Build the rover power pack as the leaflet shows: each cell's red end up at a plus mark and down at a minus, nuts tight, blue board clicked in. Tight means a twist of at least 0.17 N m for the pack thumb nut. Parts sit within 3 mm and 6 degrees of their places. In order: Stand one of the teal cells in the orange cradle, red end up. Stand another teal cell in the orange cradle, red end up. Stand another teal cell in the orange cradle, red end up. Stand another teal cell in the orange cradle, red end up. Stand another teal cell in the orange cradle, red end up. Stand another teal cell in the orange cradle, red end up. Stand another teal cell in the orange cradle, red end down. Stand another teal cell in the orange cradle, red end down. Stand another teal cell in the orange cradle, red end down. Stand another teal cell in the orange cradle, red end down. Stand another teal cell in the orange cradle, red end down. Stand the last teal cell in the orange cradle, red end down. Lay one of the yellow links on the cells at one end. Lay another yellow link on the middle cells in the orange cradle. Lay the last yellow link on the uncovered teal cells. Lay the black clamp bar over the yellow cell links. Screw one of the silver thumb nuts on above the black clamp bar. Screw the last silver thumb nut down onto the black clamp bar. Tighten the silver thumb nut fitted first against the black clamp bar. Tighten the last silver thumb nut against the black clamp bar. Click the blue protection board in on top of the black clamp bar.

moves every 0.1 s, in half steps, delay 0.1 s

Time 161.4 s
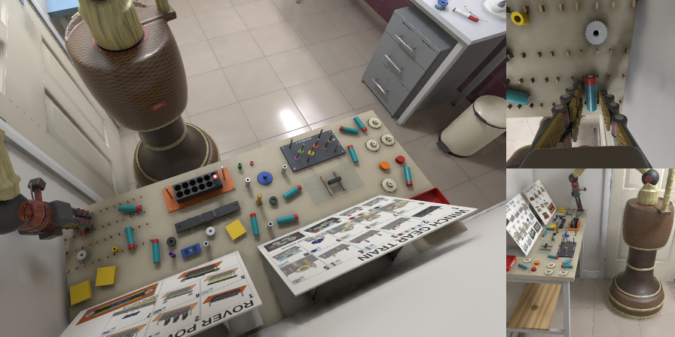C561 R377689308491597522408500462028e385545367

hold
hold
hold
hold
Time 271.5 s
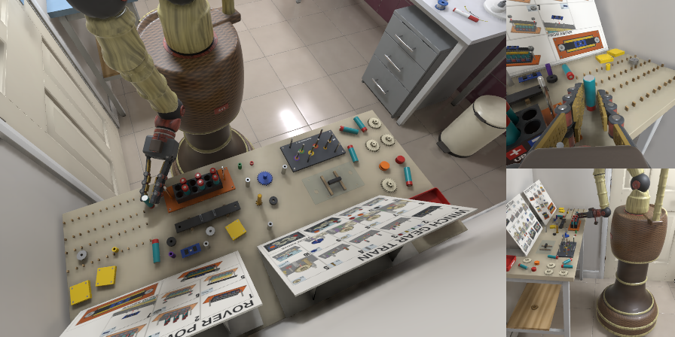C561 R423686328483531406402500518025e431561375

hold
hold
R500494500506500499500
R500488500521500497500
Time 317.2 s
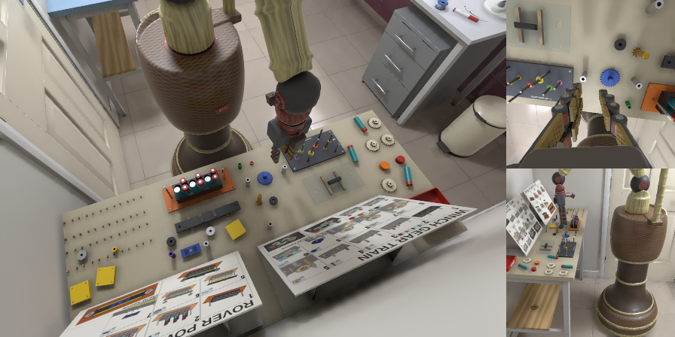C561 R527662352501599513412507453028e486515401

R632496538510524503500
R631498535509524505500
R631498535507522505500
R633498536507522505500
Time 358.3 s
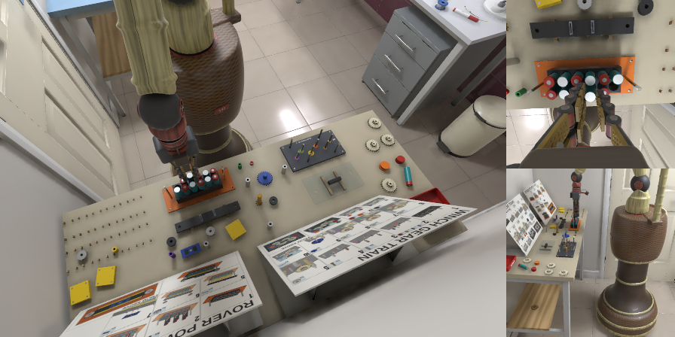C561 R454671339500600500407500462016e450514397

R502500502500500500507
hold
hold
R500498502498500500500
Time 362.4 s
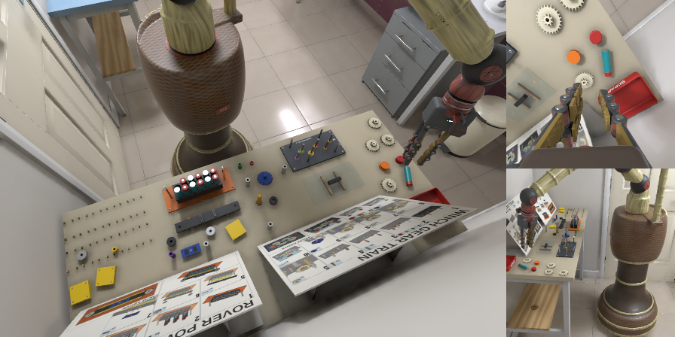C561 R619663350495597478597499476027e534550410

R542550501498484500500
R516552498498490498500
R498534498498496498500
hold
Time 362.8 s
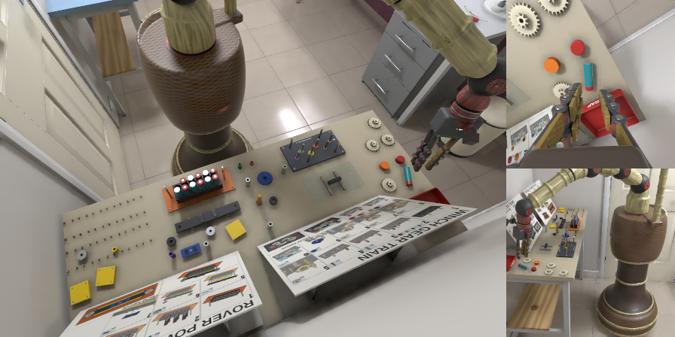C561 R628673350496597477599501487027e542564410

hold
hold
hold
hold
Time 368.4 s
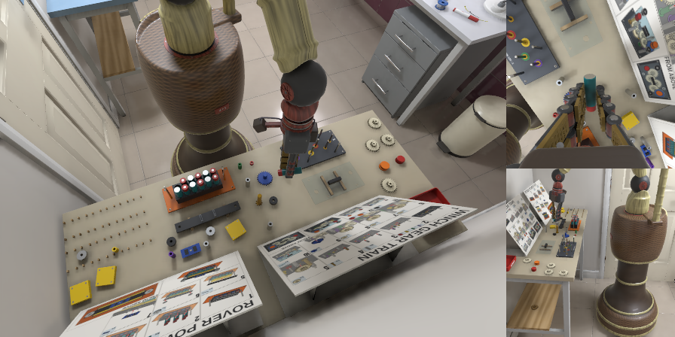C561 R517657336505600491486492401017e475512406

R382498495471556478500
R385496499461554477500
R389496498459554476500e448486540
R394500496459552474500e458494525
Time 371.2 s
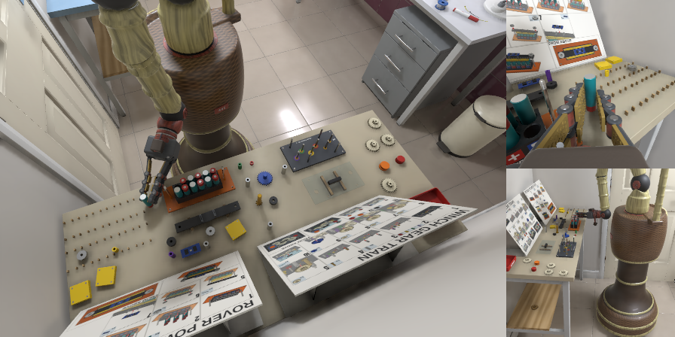C561 R423684328481524405402500519017e435563384

R502498502
R504498503
hold
hold
hold
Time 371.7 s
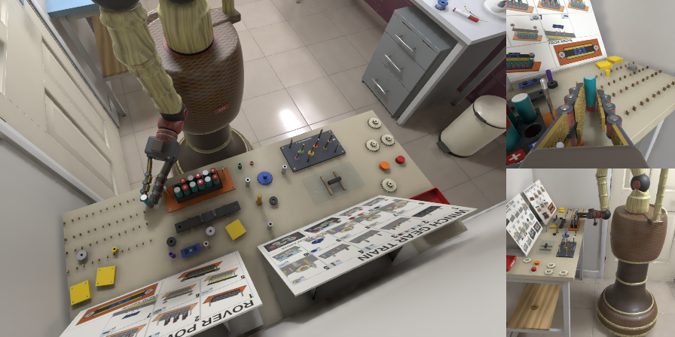C561 R424684328481524405402500519017e435564384

R500498502
R502502502
R502506502
R499506504
R500504502
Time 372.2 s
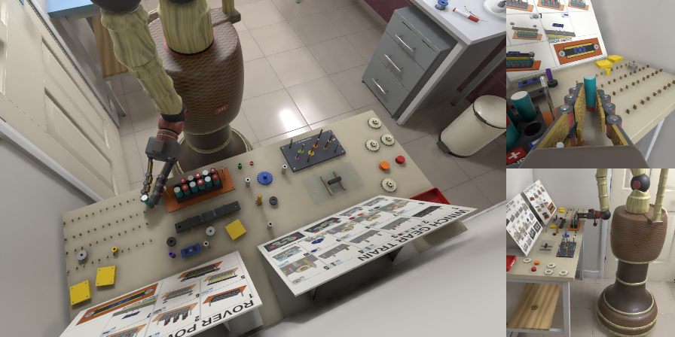C561 R424686328481524405402500519017e435565384

R500504502
R500506502
R500496502
hold
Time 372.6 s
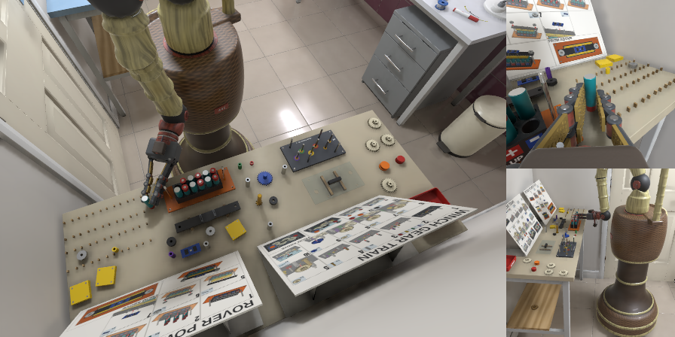C561 R424687328481523405402500519017e435566384

hold
hold
R501496504
hold
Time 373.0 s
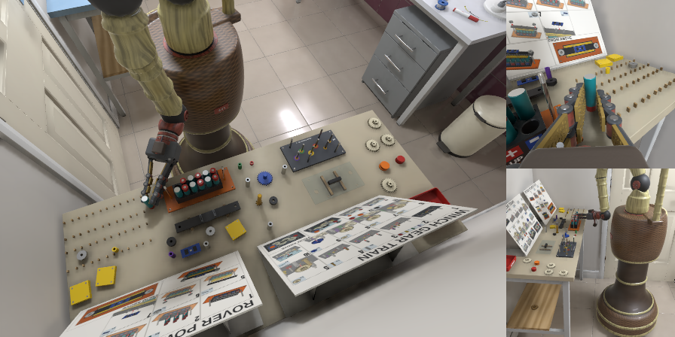C561 R424687328481524405402500519017e435566384

R501496504500500500514
R500496502
hold
hold
hold
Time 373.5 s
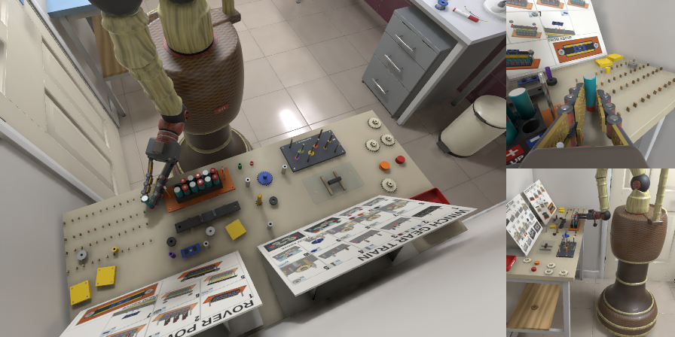C561 R424686328481524405402500519018e435566384

hold
hold
hold
R500496502502500500500
R500490502514500498500
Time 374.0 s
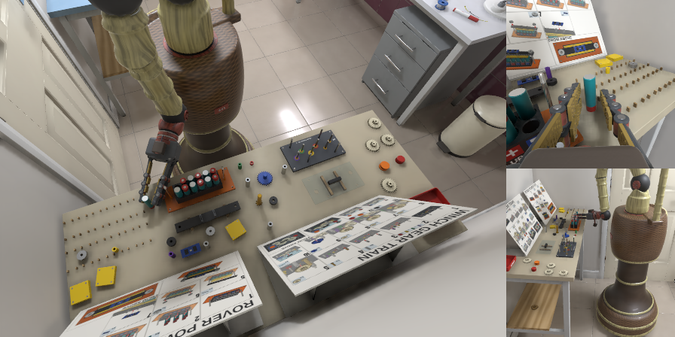C561 R424686328481524405402500519031e435566384

R502484500527500493500
R502478500539498491500
R502476500550498490500
R500474500556498491500
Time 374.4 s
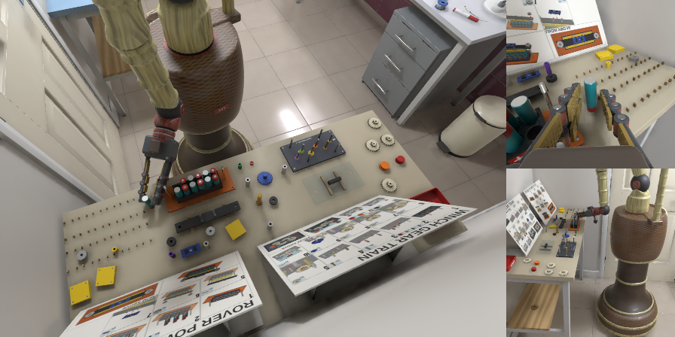C561 R424685327483541410402500519031e435552387

R500476498560500490500
R498478498564500488500
R499476496566500487500
R499478496566500488500
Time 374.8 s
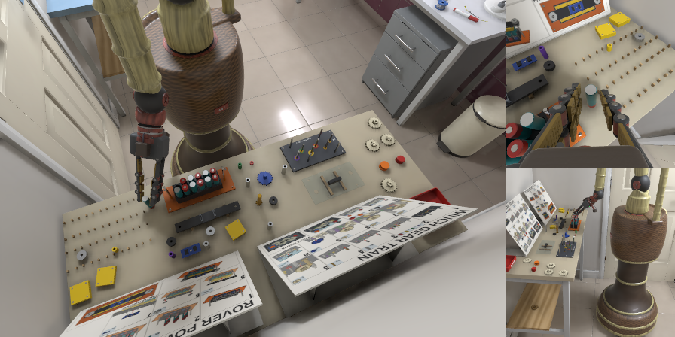C561 R424680326488574434402500518031e436527396

R501482494564500488500
R501486492560500488500
R497490494554500491500
R497492496547500492500
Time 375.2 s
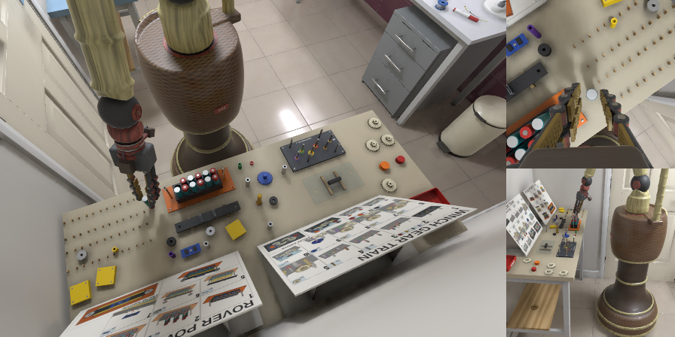C561 R424677325496597478402500518031e436519392

R500492498537500493500
R500494500523500495500
hold
hold
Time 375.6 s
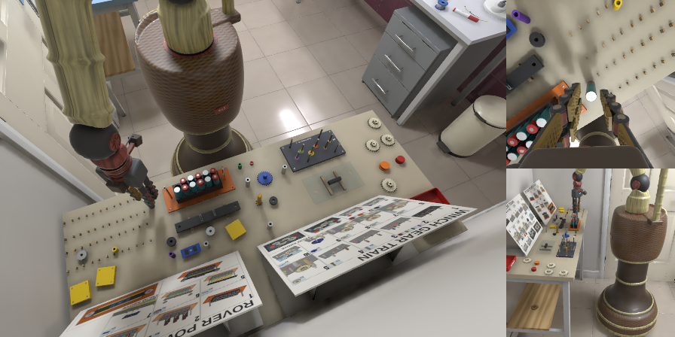C561 R423676324500600500402500518031e434522386

hold
hold
R500498500500500500469
hold
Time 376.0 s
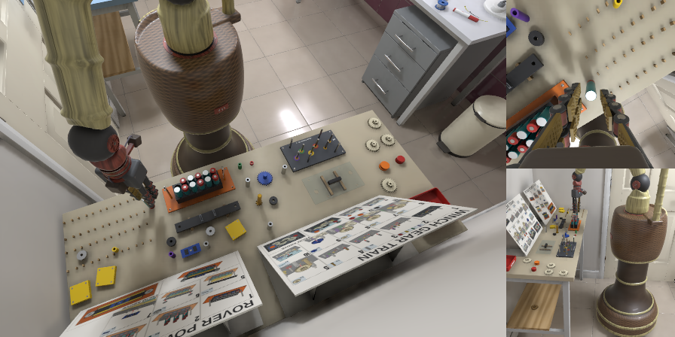C561 R423676324500600500402500518031e434522386

hold
hold
hold
hold
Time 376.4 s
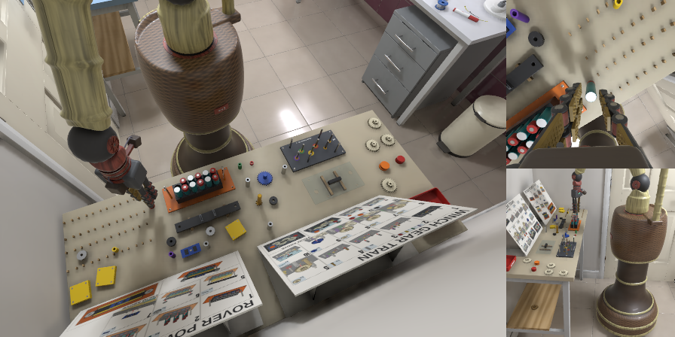C561 R423677324500600500402500518025e434522386

hold
hold
R502492502
R502468502
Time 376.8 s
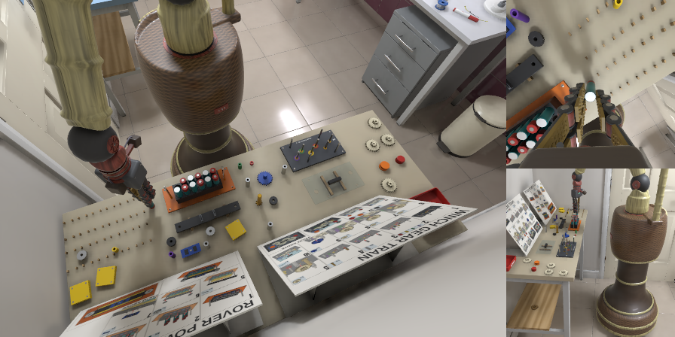C561 R423677324500600500402500518017e434522386

R500436502
R500400502
R505382507500496500500
R524398515500492500500
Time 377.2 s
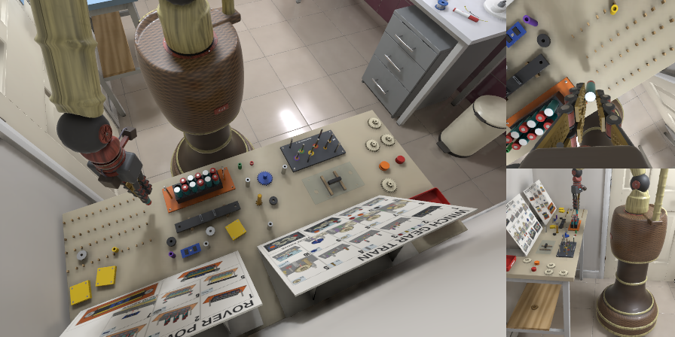C561 R423662324500600499402500518016e436513396

R547430526500488500500
R573468542502482500500
R588496550502478500500
R575534544502482500500
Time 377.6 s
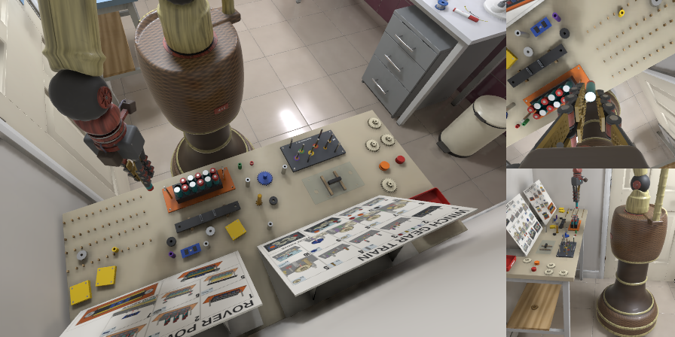C561 R435650330500600500400500507016e443506405

R547560528500488498500
R520572515500494498500
R505568507
R500540502
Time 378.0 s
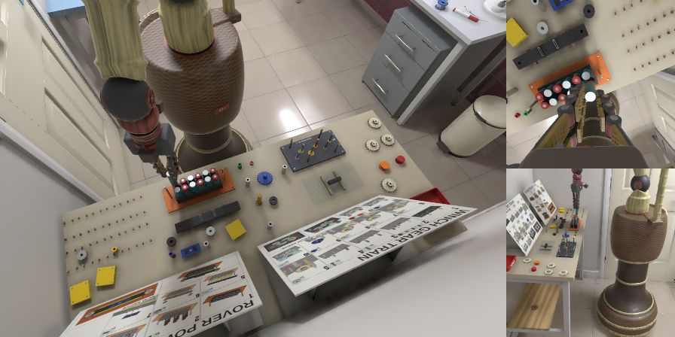C561 R444661335499600500400499500017e445510401

hold
hold
hold
hold
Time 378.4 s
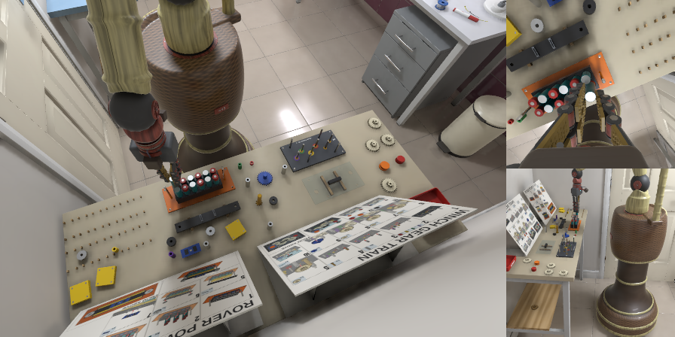C561 R443666335500600500400500499016e445512398

hold
R500500502
R501500506
R501502506
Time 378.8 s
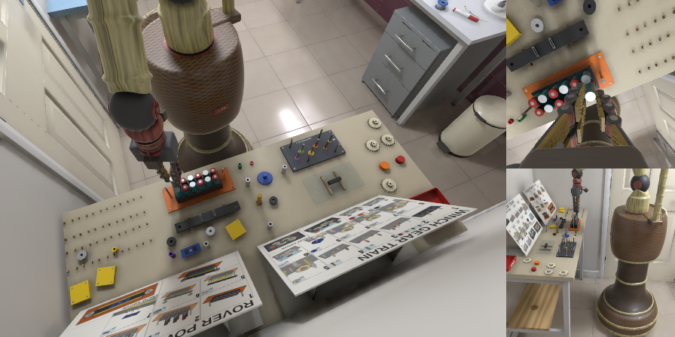C561 R443666335500600500400500499016e445512398

R501504504
R500506502
R500506502
R500506502
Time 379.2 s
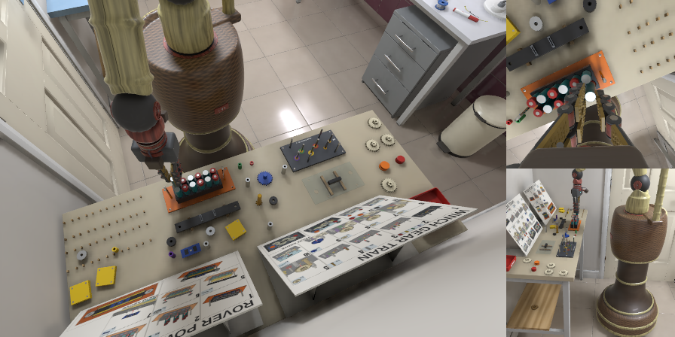C561 R443668335500600500400500499017e445513397

R502508502
R502506502
R500506502
R500506502
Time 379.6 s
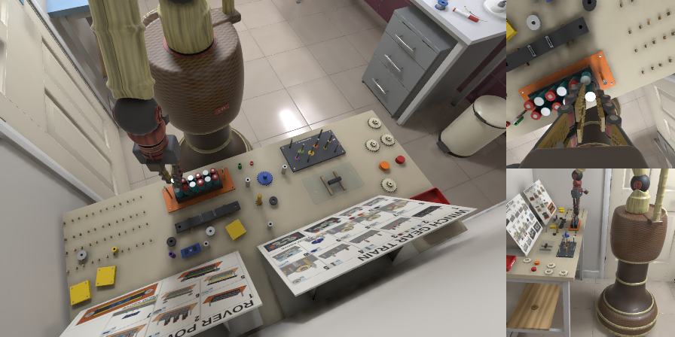C561 R444670335499600500400499499016e445515395

R500506502
R502504502500500500510
R502500502500500500506
hold
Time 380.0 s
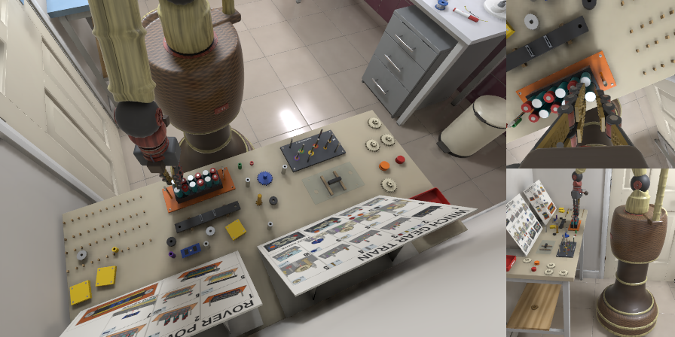C561 R443672335500600500400500500016e445516394

hold
hold
hold
R499498504
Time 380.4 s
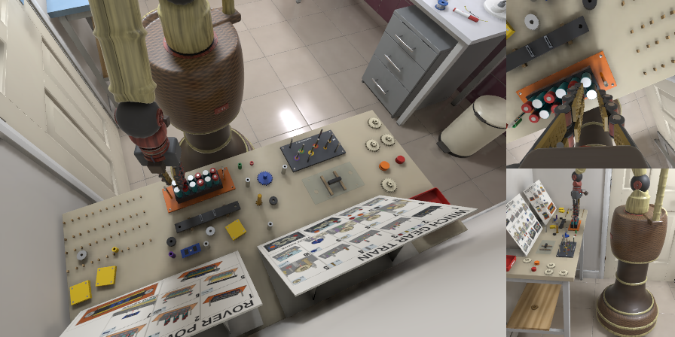C561 R444672335500600500400500499023e445515394

hold
hold
hold
R498474502500500500533
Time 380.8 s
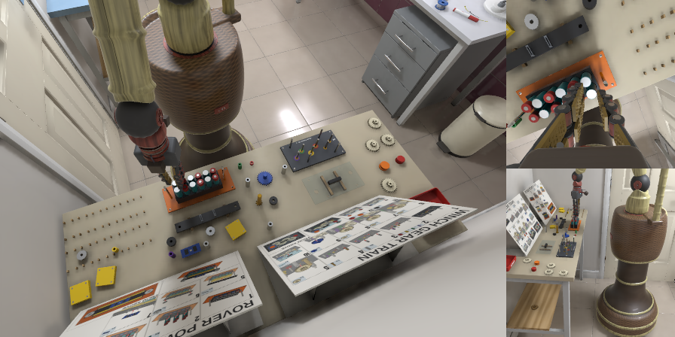C561 R444672335500600500400500500023e445515394

R495452495500504500500
R483446476498516500500
R468458453498528500500
R450478423500546500500
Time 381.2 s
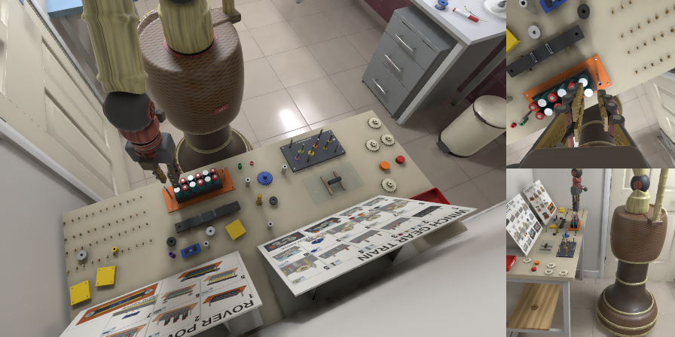C561 R440663330500600499400500510027e444512397

R436492405502562500500
R429500396500572500500
R429500396498576500500
R430498400498578502500
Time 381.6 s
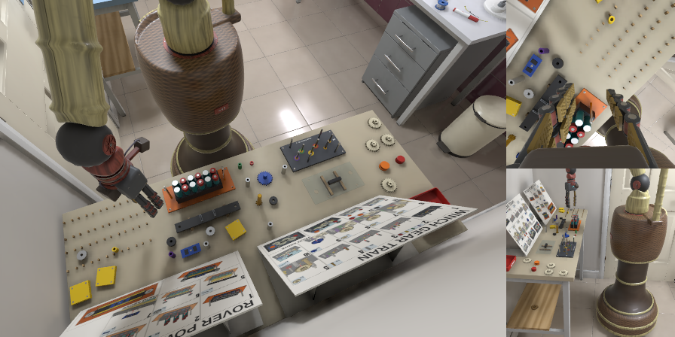C561 R428663312500600501413500549055e439518388

R432496400498578502500
R433496398498576502500
R431500398498572502500
R436514405498564502500
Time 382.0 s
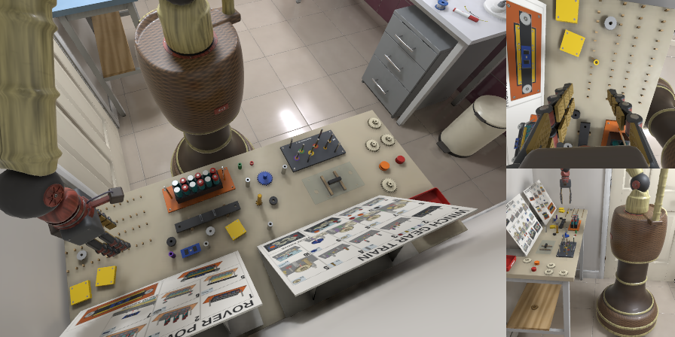C561 R412664287500600501458499591056e429533372

R444530418498552502500
R461542442496536501500
R476544467496520501500
R492528487496508501500
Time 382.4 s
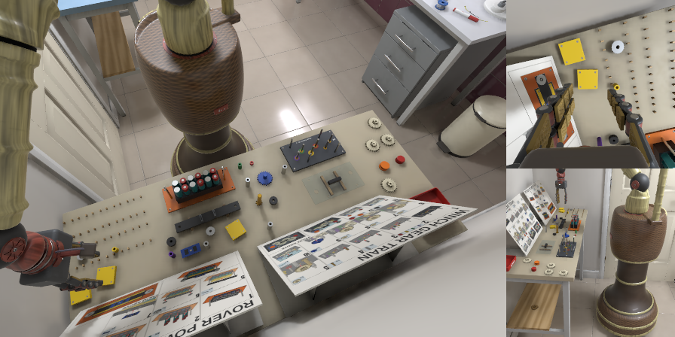C561 R403671274500600501484499599056e425545363

hold
R502496502498500500500
R501496504
hold
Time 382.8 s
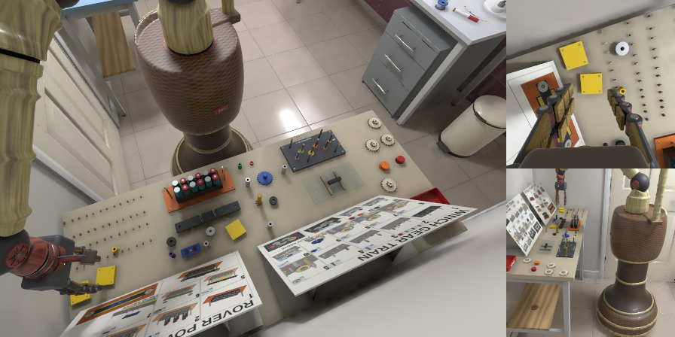C561 R402673273500600500487500599056e424549362

hold
hold
R501494504
R501494504
hold
